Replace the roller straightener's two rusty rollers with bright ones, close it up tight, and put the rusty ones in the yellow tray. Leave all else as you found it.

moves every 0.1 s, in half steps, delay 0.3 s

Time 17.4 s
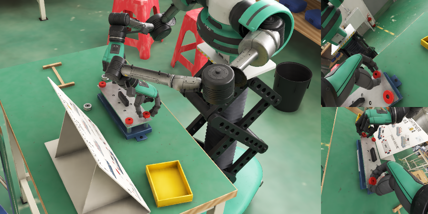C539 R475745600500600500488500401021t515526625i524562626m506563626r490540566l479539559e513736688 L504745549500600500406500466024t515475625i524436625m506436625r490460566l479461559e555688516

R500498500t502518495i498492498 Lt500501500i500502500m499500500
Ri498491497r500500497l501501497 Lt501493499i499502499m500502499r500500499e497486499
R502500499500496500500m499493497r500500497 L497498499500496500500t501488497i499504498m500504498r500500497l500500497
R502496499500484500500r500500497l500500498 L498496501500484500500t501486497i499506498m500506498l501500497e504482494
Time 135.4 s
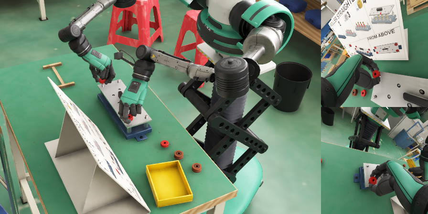C539 R461743593500600500600500491018t515530624i524563626m506564625r490542556l478541551e477686662 L488743541500600500542500591017t515471624i524439625m506437626r489457556l478458551e563677510

R502510499500508500500 L503500501500586500500
R502510499500546500500t502515496i497489497m500493497r500501500 L503498501503606501500t503480494m500511495e586484461
R500510500500584500500t502518495i497488496m500493497 L503500501503610501500
R500504504500600500500t503520494m500492497e503500604 L503500503500604500500
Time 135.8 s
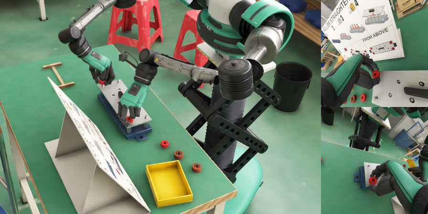C539 R461744593500600500599500489018t515530624i525563626m506563625r490542556l478541551e477686662 L489745541500600500569500573017t515471624i524439625m506437626r489457556l478458551e570677506

R501498504498598501500 L506500504500598500500e547480488
R501498504498588501500t505519494m500491496 L505502502502588499500
R501498504498578501500i498488496 L504502500503578501500
R503498503498574501500 L504500500503572501500
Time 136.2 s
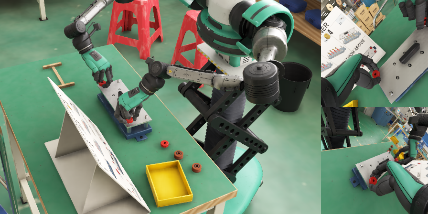C539 R461745593500600501573501431018t513530624i524562626m506563625r490543556l478542551e477687681 L489745541501600499600499505017t516470624i524439625m506437625r489457556l478458551e584674501

R503498503498574501500 L503500501503556501500e496498500
R501498504500578500500e513480544 L503502501502530499500
R501500504500580500500
R503498501498558501500
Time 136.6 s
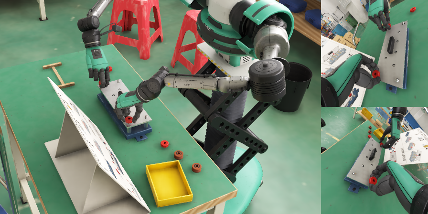C539 R461745593499600500526501403017t514531624i524562626m506563625r490543556l478542551e480685694 L489745541500600500589500455017t516471624i524439625m506438625r489457556l478458551e585672501

R503500503498528501500
hold
hold
R503498501t505517495m500491497 Lt500482494i498510497m500509496
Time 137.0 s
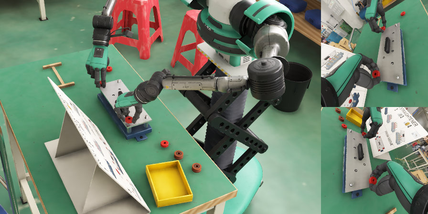C539 R461745593500600500485500401017t514531624i524563626m506564625r490543556l478542551e482682698 L489745541500600500587500451017t517471624i524439625m506438625r489457556l478458551e585671501

Rt502507498i499495498m500496498 Lt500492498i499504499m500504498
Rt500499500i500501500m500501500 L503500501t500501500i500499500m500499500
Ri500501500
Rt500498500i500501500m500501500 L503500501500498500500t500501500i500498500m500499500
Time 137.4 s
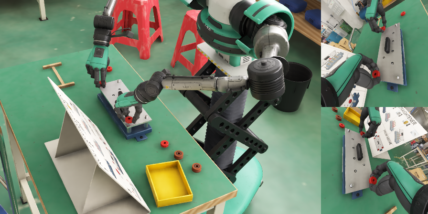C539 R461745593500600500484500401018t514531624i524563626m506564625r490543556l478542551e482682698 L489745541500600500587500451017t516471624i524439626m506437625r489457556l478458551e585671501

R503498497500498500500t500498500i500502500m500502500 L498502501t500502500i500498500m500498500
R512500480500496500500t500496500i500504500m500503500 L478504493500496500500t500504500i500496500m500496500
R521504460500494500500t501493500i499509500m500508500r500498503l500500503e486496469 L458504491500494500500t500509500i500491500m500492500r500500503l501502503
R515504451t502495500i499507500m501506500r500499503l500499503e484498459 L450504498t498506499i499492500r500501504l500501503
R499500453i499504500m501503500r500498507l501498506 L455504511t497501499r501502507l500501504
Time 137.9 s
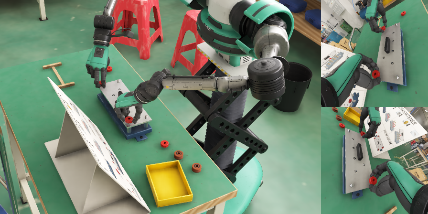C539 R462745593500600500485500401024t514527624i525566626m505567625r490543556l478542551e481682697 L489746541500600500588500452023t516474625i525436626m506435625r489457556l478458551e583672501

R480498465t501503499r500500504l500499504 L474500527t498495499r500501504l500501502
R469500480t499505499i500499499r500500504 L494500539t501491500r500499503l501502504
R460500502t496505499r500500502l500500502 L513498540t505490500r500500502l501501504
R462500523t494502500r500500502 L529498536t511489501r500500502l501501503
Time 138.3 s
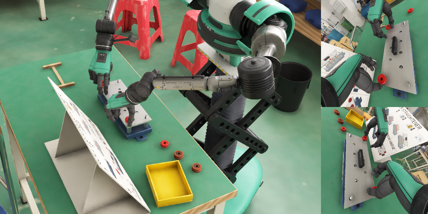C539 R464746584500600501488501401041t518517625i524573626m506573625r490541561l478540556e478682689 L480746541500600500589500454046t512488624i524428626m506427625r490459562l478459555e576672503

R475500540t493499500 L538498522t519489501
R497500548t494494501r500499501l501500501 L542498508t523492502r500500501l500500501
R520498541t496492501r500499501 L534498493t529496502r500501501
R538498526t499491501 L521496483t531497502
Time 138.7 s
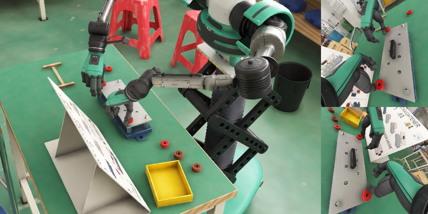C539 R457746583500600501487500401029t517528623i524572625m506573625r490541564l478540558e478683689 L482746545499600500589501454037t495480621i524428626m506427625r490459564l479461559e578672502

R544498502t503493501l500499501 L493496481t530494500r500501501
R540500480t507496501r500500501 L465498481t517492498
R516502459t508501501e487496466 L454500503500498500500
R488504453t506504500 L456498525t501488499e456492515
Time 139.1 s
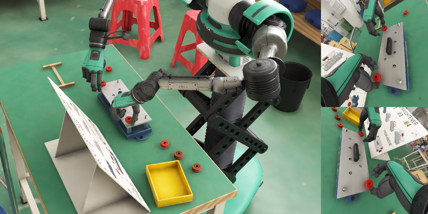C539 R461746590499600500487500401038t507519624i524572625m506572625r490540565l479540559e480683695 L487746542500600500589500454038t520480624i524428626m506427625r490460566l478461559e582673502

R463502469t502506500 L475498542t494481499
R450500498t499506500 L497498542t490475499
R457500527t495504500 L525500525t490481499
R475502546500498500500t492498500 L544498502t489497500
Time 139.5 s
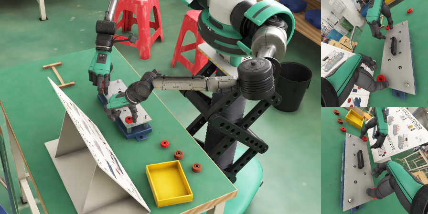C539 R463746582500600501488500401041t519517625i524572625m506572625r490540566l479539560e478683688 L481746543501600500589499454050t538493623i524428626m506427625r490460566l478461560e575672504

R512502547t493492501 L538494477t488506502
R539502534t497490501 L517496461t490509502
R547502505t501490501 L489498461t493508501
R540504476t505494501 L464500467t490506500e475500507
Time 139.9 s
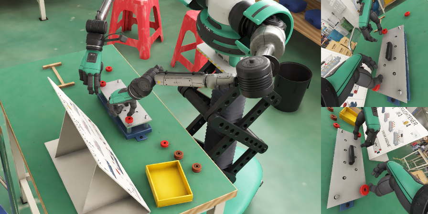C539 R456746587500600500488500401028t514529623i524572625m506572625r490540566l479539560e479683693 L486746547500600500589500455028t523470623i524428626m506427625r490460566l478461560e581672502

R515504456t507499501 L452502493t489500499
R488504451t507505500 L456500519t491494499
R463502471t503511500 L484500541t496492499
R452500499t497513499 L512500547t502491500
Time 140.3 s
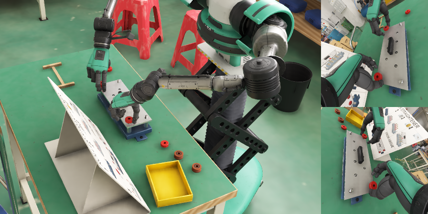C539 R464746587500600500488500401046t511512625i524572625m506572625r490540566l479539560e479683691 L483746540500600500589500455044t516486625i524428626m506427625r490460566l478461560e578672503

R462500530t492509499e505494518 L535498536t507492500
R483504551t491502499 L548498518t515494501
R514502553t493497500 L542498492t521501503
R542500535t496493501 L530504471t522511505
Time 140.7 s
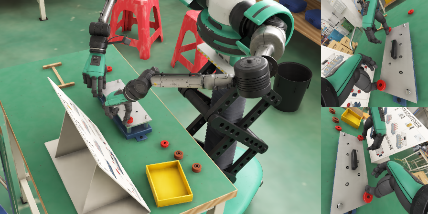C539 R457746582500600500488500401032t521525624i524572625m506572625r490540566l479539560e478683688 L481746546499600500589500454035t497477622i524428626m506427625r490460566l478461560e577671503

R550496502t499494501 L504504466t521522507e504502499
R546498476t503495501 L483504472t517530508e481500505
R524498456t506499501 L470506494t514535507e464500512
R494498451t509506500 L470508518t508536505
